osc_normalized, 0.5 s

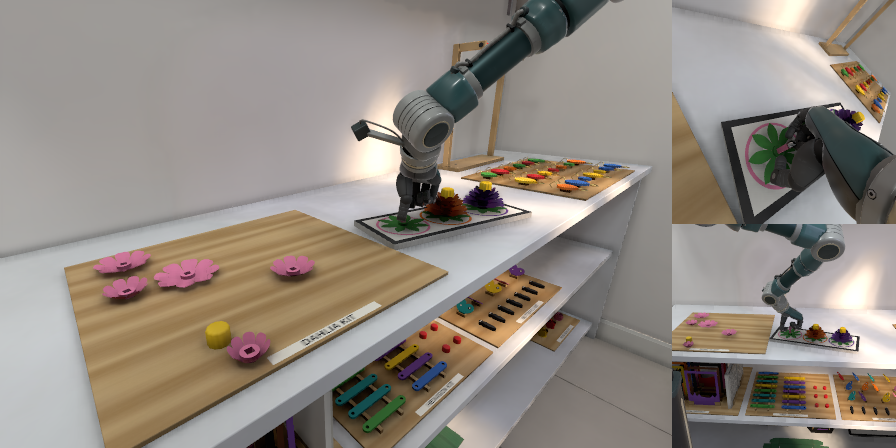R 369 -458 29, 9 3 -100, 27 -96 -1, 17, tips 17 24 107, 17 70 107, 6 44 75, -10 40 66, -21 39 59. Base. Camera 100 158 261, 54 -77 -35, -82 -57 -2

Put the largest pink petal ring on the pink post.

[0.000, -0.003, 0.230, 0.000, 0.000, 0.000, 0.65, 0.000, 0.000, 0.000, 0.000, 0.000, 0.000, 0.000, 0.000, 0.000, 0.000, 0.000, 0.000, 0.000, 0.000, 0.000, 0.000, 0.000, 0.000]
